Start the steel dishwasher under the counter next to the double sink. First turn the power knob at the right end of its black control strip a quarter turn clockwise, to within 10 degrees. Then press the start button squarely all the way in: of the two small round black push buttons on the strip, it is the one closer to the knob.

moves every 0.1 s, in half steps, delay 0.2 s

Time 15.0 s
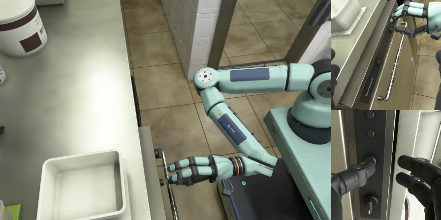C554 R515677313402500482500400500034t500471677i515527678m485528678e550675407 L545646256442548566582533547152t500592677i515409678m485409678e650556234

hold
hold
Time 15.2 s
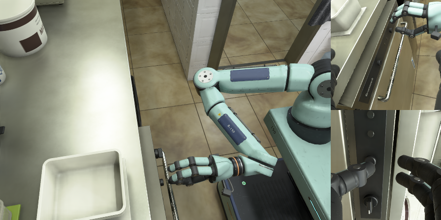C554 R515677313402500482500400500034t500471677i515527678m485528678e550675407 L545646256442548566582533547152t500592677i515409678m485409678e650556234

hold
hold
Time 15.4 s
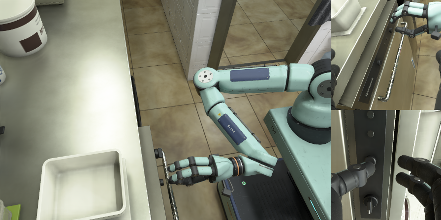C554 R515677313402500482500400500034t500471677i515527678m485528678e550675407 L545646256442548566582533547152t500592677i515409678m485409678e650556234

hold
hold
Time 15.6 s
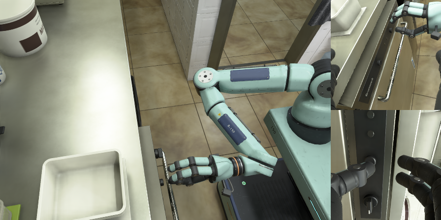C554 R515677313402500482500400500034t500471677i515527678m485528678e550675407 L545646256442548566582533547152t500592677i515409678m485409678e650556234

hold
hold
